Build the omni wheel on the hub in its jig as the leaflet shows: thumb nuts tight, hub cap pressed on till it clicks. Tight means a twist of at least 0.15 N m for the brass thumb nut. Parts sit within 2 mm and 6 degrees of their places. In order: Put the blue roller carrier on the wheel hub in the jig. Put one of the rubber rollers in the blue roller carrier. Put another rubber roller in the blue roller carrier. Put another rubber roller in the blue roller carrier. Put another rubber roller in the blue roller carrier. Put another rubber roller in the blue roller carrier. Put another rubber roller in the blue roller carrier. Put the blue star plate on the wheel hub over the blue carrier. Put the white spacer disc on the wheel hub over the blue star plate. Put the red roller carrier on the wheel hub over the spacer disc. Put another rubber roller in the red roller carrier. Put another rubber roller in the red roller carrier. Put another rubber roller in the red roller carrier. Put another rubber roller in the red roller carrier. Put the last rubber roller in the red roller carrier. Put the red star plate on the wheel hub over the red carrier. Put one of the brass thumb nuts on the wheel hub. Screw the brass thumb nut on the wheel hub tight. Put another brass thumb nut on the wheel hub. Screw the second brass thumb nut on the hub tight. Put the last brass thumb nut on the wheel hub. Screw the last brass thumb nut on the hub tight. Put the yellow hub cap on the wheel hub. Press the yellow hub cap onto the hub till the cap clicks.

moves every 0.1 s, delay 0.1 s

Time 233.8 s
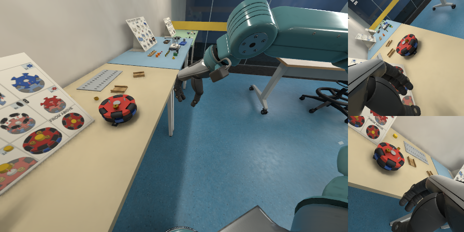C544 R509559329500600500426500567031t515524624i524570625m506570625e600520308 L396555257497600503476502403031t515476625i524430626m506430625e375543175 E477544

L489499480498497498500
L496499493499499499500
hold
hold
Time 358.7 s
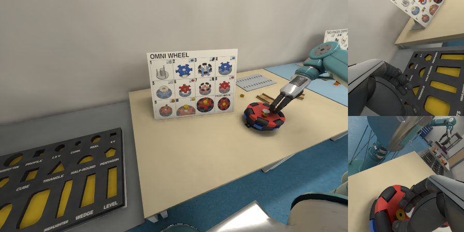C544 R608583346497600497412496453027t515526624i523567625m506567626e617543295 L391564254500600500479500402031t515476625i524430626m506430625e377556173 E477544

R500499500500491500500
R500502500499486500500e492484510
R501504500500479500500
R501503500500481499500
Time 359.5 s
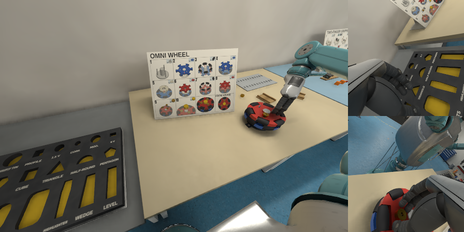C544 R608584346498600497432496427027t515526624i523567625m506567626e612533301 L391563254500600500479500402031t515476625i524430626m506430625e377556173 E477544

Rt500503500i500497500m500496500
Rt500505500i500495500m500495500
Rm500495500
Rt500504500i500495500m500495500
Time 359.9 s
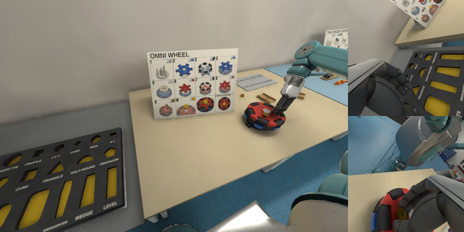C544 R609584346498600496432496427022t515528624i523565625m506565626e612533301 L391563254500600500479500402031t515476625i524430626m506430625e377556173 E477544

Rt500502500i500499500m500499500
Rt500504499i500498499m500498499
Rt501509497i499496498m500496497
Rt501512496i499494498m500494497
R500500500500505500500
R499500500501523500500i499494498
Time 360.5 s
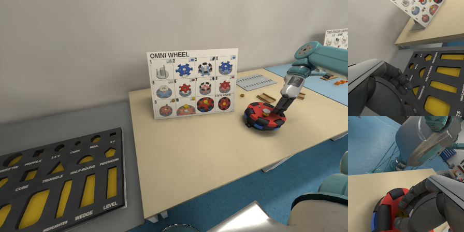C544 R609584346498600496432496427015t515532624i523562625m507562625e612533301 L391563254500600500479500402031t515476625i524430626m506430625e377556173 E477544

R499500500501542500500m499494498
R500499499501552500500
R500500499501554500500
R500500500501554500500e522538450
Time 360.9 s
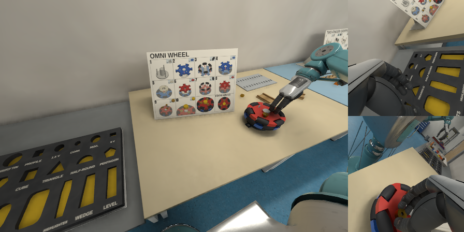C544 R608584346497600498409497459014t515532624i523561625m506561625e620540290 L391563254500600500479500402031t515476625i524430626m506430625e377556173 E477544

R500499500500554501500
R500499499500554501500
R499500499500554501500e506528456
R499500499500553501500
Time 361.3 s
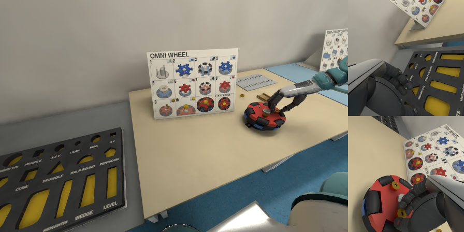C544 R608584346498600501410498543014t515532624i523561625m506560625e628554270 L391563254500600500479500402031t515476625i524430626m506430625e377556173 E477544

R499499500500553501500e501515467
R499499500501554500500
R499500500501554500500e500503484
R498500500501553501500
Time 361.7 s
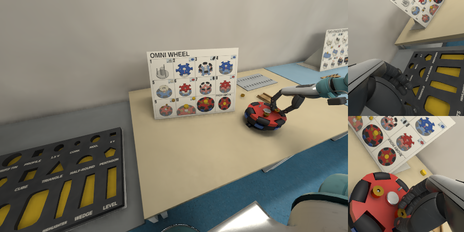C544 R608584346500600503466497594014t515532624i523561625m506560625e629560256 L391562254500600500479500402031t515476625i524430626m506430625e377556173 E477544

R499499501500554501500e501493511
R499499501500554500500
R499499501500554500500e500482536
R499500501500554500500 Le500501500
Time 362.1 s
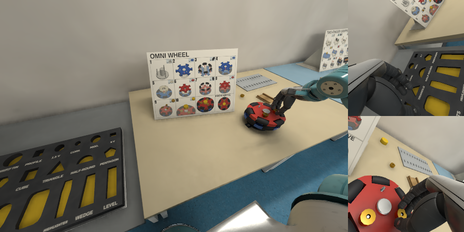C544 R608584346501600503540497592014t515532624i523561625m506561625e629558259 L391563254500600500479500402031t515476625i524430626m506430625e377556173 E477544

R499499501500550499500e493478546
R500499500500533499500
R500499500499516499500
R500499501499508500500
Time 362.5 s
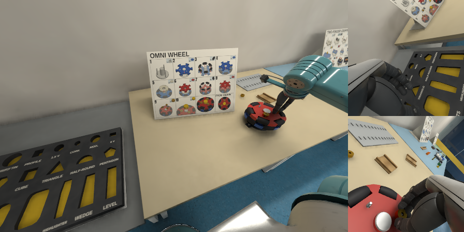C544 R608584346503600503587496549014t514532624i523561625m506561625e627549274 L391563254500600500479500402031t515476625i524430626m506430625e377556173 E477544

R500499500500506500500
R500499500500505500500
R500499500499505500500
R500499500499505500500t503512497i500495499
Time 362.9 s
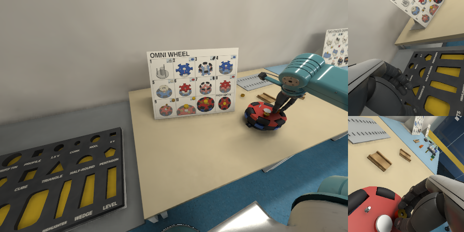C544 R608584346503600502591496541014t514532624i523561625m506561625e627547276 L391562254500600500479500402031t515476625i524430626m506430625e377556173 E477544

R500499500500505500500
R500499500500505500500
R500499500500505500500
R500499501500505500500
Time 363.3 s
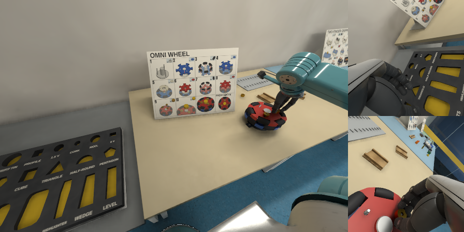C544 R608583346503600501594496533014t515532624i524561625m506561625e626546278 L391562254500600500479500402031t515476625i524430626m506430625e377556173 E477544

R500499500500505500500
R500499500500505500500
R500499500500506499500
R500499500500506499500
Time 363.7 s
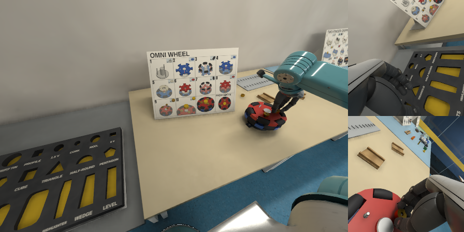C544 R608583346503600501596497526014t515532624i524561625m506561625e625545280 L391562254500600500479500402031t515476625i524430626m506430625e377556173 E477544

R500499500500505500500
R500499501500505501500
R501499500500505500500
R501499500500505499500
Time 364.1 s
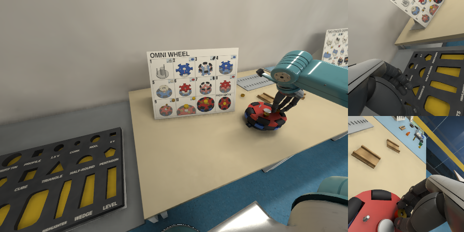C544 R608583346504600501598496520014t515532624i524561625m506561625e624544282 L391562254500600500479500402031t515476625i524430626m506430625e377556173 E477544

R500499501500505500500
R500500501500505500500
R500500500500505500500
R499500500t505512496m500495498
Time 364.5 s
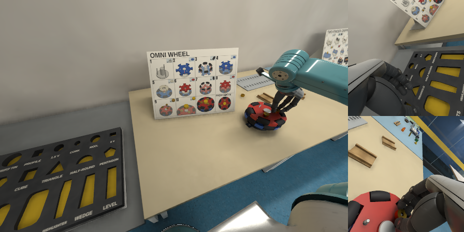C544 R608583346504600501599496512014t513532624i524560625m506561625e624542284 L391562254500600500479500402031t515476625i524430626m506430625e377556173 E477544

hold
hold
hold
hold
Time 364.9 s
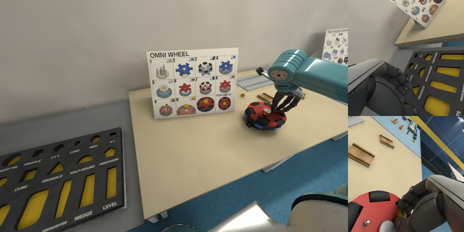C544 R608584346504600501599496509014t514532624i524561625m506561625e624541284 L391562254500600500479500402031t515476625i524430626m506430625e377556173 E477544

hold
Rt505511497i498494498
hold
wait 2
R500499500t504507498i499496499m500497499
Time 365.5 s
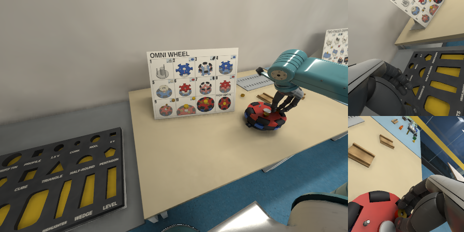C544 R608583346504600501599496509014t514532623i523561625m506561625e624541284 L391562254500600500479500402031t515476625i524430626m506430625e377556173 E477544

R501498500500497500500t501502500i500499500m500499500
R501496500500478500500t500499500i500501500m500501500
R501495500500457500500t500499500i500501500m500502500e512459458
R500495499500446500500t500499500i500502500m500502500
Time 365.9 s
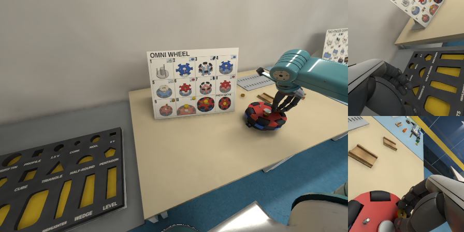C544 R608583346503600501598496521016t514531624i523562625m506562625e625540281 L391562253500600500479500402031t515476625i524430626m506430625e377556173 E477544

R499497500499437499500t500498500i500503500m500503500
R498496499500437499500t499498500i500504500m500503500
R500500499500444502500m500504500
R501500499500451502500t500498500i500502500
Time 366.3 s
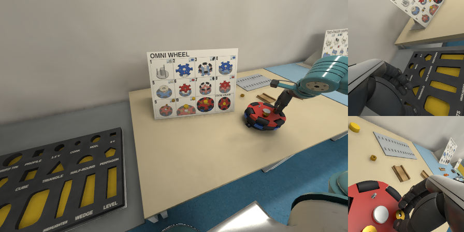C544 R608582346503600502554497584022t514528624i523565625m506565625e628523260 L391563254500600500479500402031t515476625i524430626m506430625e377556173 E477544

R502499499501458501500
R502499500501462501500t501499500i500501500
R503500501501463501500t501499500e506523497
R502501501500462501500e508536504
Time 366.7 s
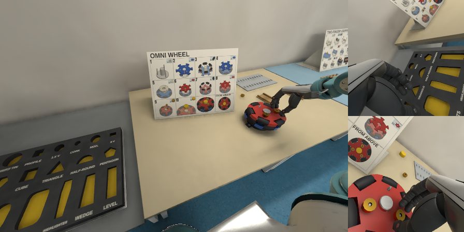C544 R608582345501600502500498600025t514527624i523567625m506568625e628520251 L391563254500600500479500402031t515476625i524430626m506430625e377556173 E477544

R500501501500461500500
R500500500500455500500
R500500500500448500500
R500500501500443500500
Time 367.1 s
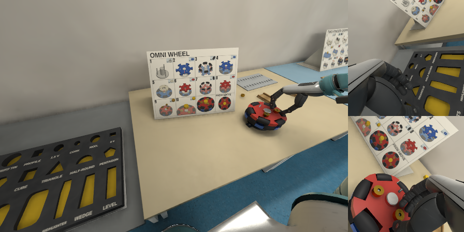C544 R609582345498600502440497580026t515526624i523567625m506568625e630533256 L391562254500600500479500402031t515476625i524430626m506430625e377556173 E477544

R500500501500442500500
R500500501500442500500
R500501501499445499500
R499501500499461499500
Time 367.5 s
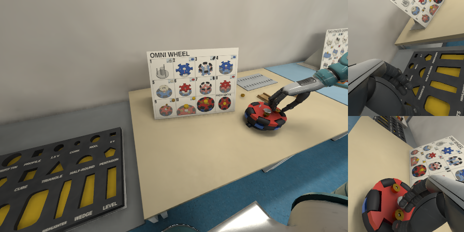C544 R609582346496600501402496522027t515526624i523568625m506568625e627539277 L391562254500600500479500402031t515476625i524430626m506430625e377556173 E477544

R499501500499479499500
R501500499499489499500
R501500500499491499500
R500501500499491499500
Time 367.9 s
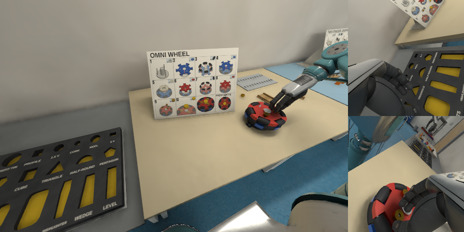C544 R609582346496600500404496474027t515526624i523568625m506568625e621541289 L391562254500600500479500402031t515476625i524430626m506430625e377556173 E477544

R499501500500492499500
R500500500500492499500
R500500500500492500500
R500501501500491500500
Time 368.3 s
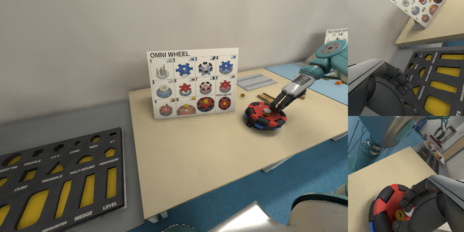C544 R609582346497600499408496461027t515526624i523568625m506568625e619542292 L391562254500600500479500402031t515476625i524430626m506430625e377556173 E477544

R499501501500491500500
R499500501500492500500e496493507
R500500500500492500500
R501500499500492500500
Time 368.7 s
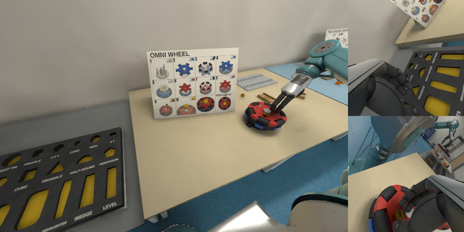C544 R608582346497600498414496450027t515526624i523568625m506568625e617541295 L391562254500600500479500402031t515476625i524430626m506430625e377556173 E477544

R500501500500487499500
R500503500500480499500
R501503500500480500500
R501503499499489500500
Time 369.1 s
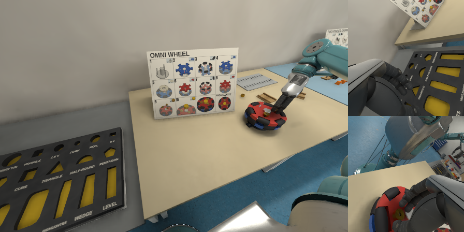C544 R608582346497600498425497434027t515526624i523568625m506568625e614535298 L391562254500600500479500402031t515476625i524430626m506430625e377556173 E477544

hold
hold
R500500500
Rt500502500i501498500m500497500
Rt500504500i501495500m500495500
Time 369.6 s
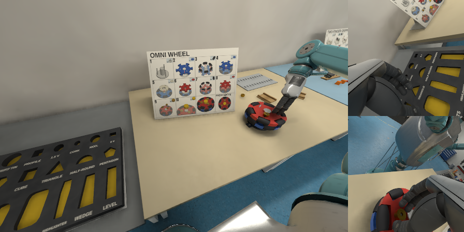C544 R609583346497600497432496427027t515526624i523568625m506568625e613533300 L391562254500600500479500402031t515476625i524430626m506430625e377556173 E477544

Rm500495500
Rt500504500i500495500m500495500
Rt500503500i500496500
Rt500503500m500499500
Rt500502499i499498499m500498499
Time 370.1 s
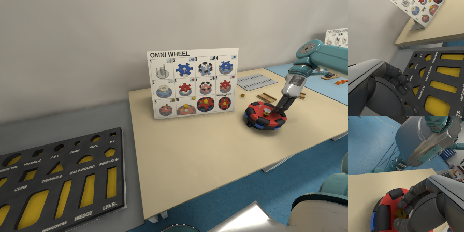C544 R609583346498600497432496427017t515530624i524562626m506562626e613533300 L391562254500600500479500402031t515476625i524430626m506430625e377556173 E477544

Rt501507498i499497499m500496498
Rt501512496i499494498m500493497
Ri499494498
R500500500500503500500i499494498
R500500500500521500500
R500500500501541500500
R500500500501552500500
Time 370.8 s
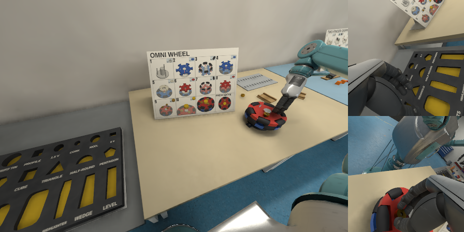C544 R609583346498600497424496435014t515532624i524561625m506561625e614534298 L391562253500600500479500402031t515476625i524430626m506430625e377556173 E477544

R500500500500554500500
R500500500500554500500e522537452
R500500499500554500500
R500499499500554500500
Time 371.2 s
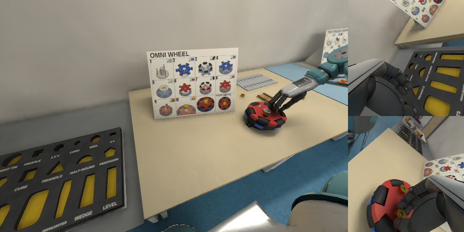C544 R608583346497600500400497504014t515531624i524560625m506560625e625547280 L391562254500600500479500402031t515476625i524430626m506430625e377556173 E477544

R500500500500554501500e506530456
R500500500501554501500
R499500500501554501500e500517466
R499499500500554501500
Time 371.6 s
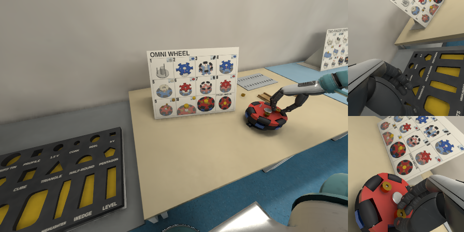C544 R609582345499600502432497573014t515531624i524560625m506561625e629558262 L391561253500600500479500402031t515476625i524430626m506430625e377555173 E477544

R499500500500554501500e500503484
R499500500500554500500
R499500500501554500500e501494509
R500499500501554500500
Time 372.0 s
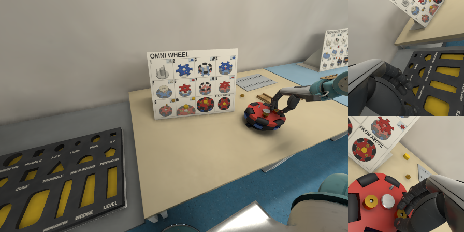C544 R608584346501600503502497600014t515531624i524560625m506561625e629561255 L391563254500600500479500402031t515476625i524430626m506430625e377556173 E477544

R499500501500554500500
R499500501500554500500e497477544
R500499501500552500500
R500499501499536499500
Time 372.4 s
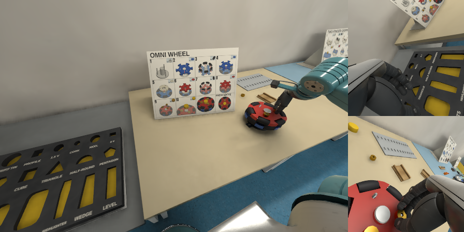C544 R608583346502600503571496571014t514532623i524560625m506561625e629553267 L391562253500600500479500402031t515476625i524430626m506430625e377556173 E477544

R500499500499519499500
R500499500499510500500
R500499500499508500500
R500499500499508500500t504511497m499492497
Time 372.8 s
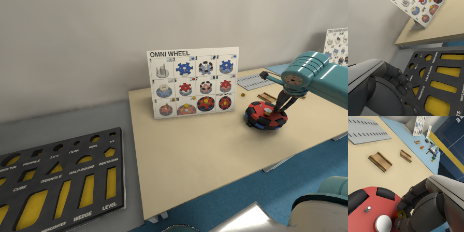C544 R608582345503600502591496541014t514532623i524559625m506561625e627547276 L391561253500600500479500402031t515476625i524430626m506430625e377555173 E477544

R500500500500508500500
R500500500500508500500
R500499500500507500500
R500499500500507500500
